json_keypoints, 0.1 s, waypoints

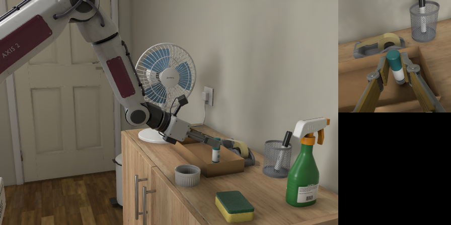R 191 -710 91, -3 -90 -43, -100 3 0, 25. Camera -660 -223 409, 91 -36 -22, -36 -93 1
{"arm": {"points": [194.0, -601.4, 142.1, 213.1, -710.6, 90.8, 168.5, -709.3, 90.9]}}

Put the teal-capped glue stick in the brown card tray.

{"arm": {"points": [194.7, -601.0, 141.7, 223.7, -711.0, 91.2, 157.7, -708.7, 91.5]}}
